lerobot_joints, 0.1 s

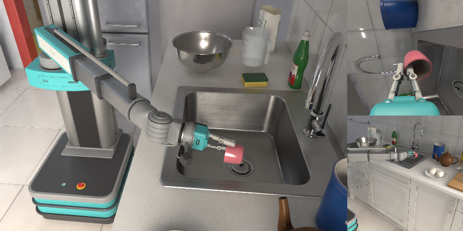R joints -44 165 165 78 -38 9, 664 751 1004, 15 98 -12, -1 -12 -99, 4. Torso joints 528. Camera 1299 672 1537, -81 -9 -57, -10 99 -1
{"j1.pos": -43.8, "j2.pos": 164.7, "j3.pos": 164.7, "j4.pos": 78.4, "j5.pos": -38.2, "j6.pos": 8.9, "grip.pos": 6, "t1.pos": 528.0}

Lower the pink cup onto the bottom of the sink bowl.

{"j1.pos": -45.7, "j2.pos": 162.8, "j3.pos": 162.8, "j4.pos": 72.9, "j5.pos": -37.3, "j6.pos": 13.2, "grip.pos": 0, "t1.pos": 528.1}
